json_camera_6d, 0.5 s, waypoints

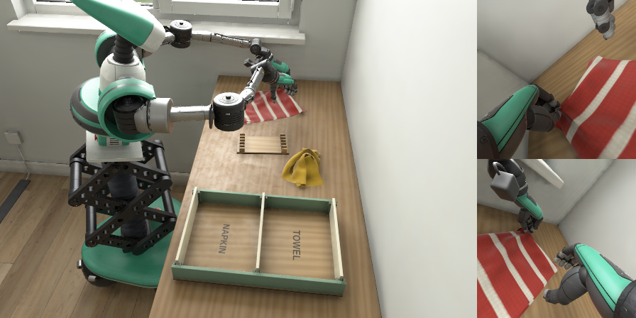R 178 -263 1630, 13 67 73, 75 -55 37, 59, tips 15 9 125, 21 83 126, 4 82 125, -12 82 122, -28 84 109. L 199 -336 1820, 11 76 64, -99 0 17, 0, tips 16 -50 120, 21 -58 126, 5 -46 121, -13 -49 121, -27 -51 110. Base. Camera 975, 0 -75 -66
{"right": {"position": [0.178, -0.263, 1.630], "rotation": [-0.650, -0.500, 0.573, 0.750, -0.546, 0.373], "gripper": 0.059, "thumb": [0.015, 0.009, 0.125], "index": [0.021, 0.083, 0.126], "middle": [0.004, 0.082, 0.125], "ring": [-0.012, 0.082, 0.122], "little": [-0.028, 0.084, 0.109]}, "left": {"position": [0.199, -0.336, 1.820], "rotation": [-0.127, 0.655, -0.745, -0.985, 0.003, 0.170], "gripper": 0.000, "thumb": [0.016, -0.050, 0.120], "index": [0.021, -0.058, 0.126], "middle": [0.005, -0.046, 0.121], "ring": [-0.013, -0.049, 0.121], "little": [-0.027, -0.051, 0.110]}, "base": [0.000, 0.000, 0.000]}

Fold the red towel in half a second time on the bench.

{"right": {"position": [0.238, -0.276, 1.641], "rotation": [-0.570, -0.543, 0.616, 0.802, -0.531, 0.275], "gripper": 0.043, "thumb": [0.015, 0.018, 0.125], "index": [0.021, 0.076, 0.126], "middle": [0.004, 0.076, 0.125], "ring": [-0.012, 0.076, 0.122], "little": [-0.028, 0.078, 0.109]}, "left": {"position": [0.199, -0.336, 1.819], "rotation": [-0.127, 0.655, -0.745, -0.985, 0.003, 0.170], "gripper": 0.000, "thumb": [0.020, -0.078, 0.102], "index": [0.019, -0.032, 0.114], "middle": [0.005, -0.044, 0.120], "ring": [-0.013, -0.049, 0.121], "little": [-0.027, -0.051, 0.110]}, "base": [0.000, 0.000, 0.000]}
